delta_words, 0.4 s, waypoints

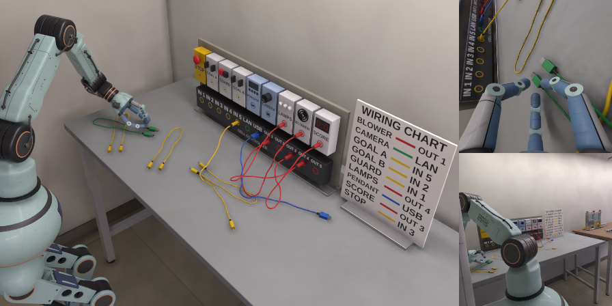R -342 1006 1598, 76 59 -27, -56 81 19, 22, tips 0 -19 147, 16 9 146, -17 10 146. Base. Camera 1044, 0 59 81, 100 1 0

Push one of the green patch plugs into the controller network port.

R right 21 down 12 near 3 close 1t500500499i500500500m500500500 B500500500
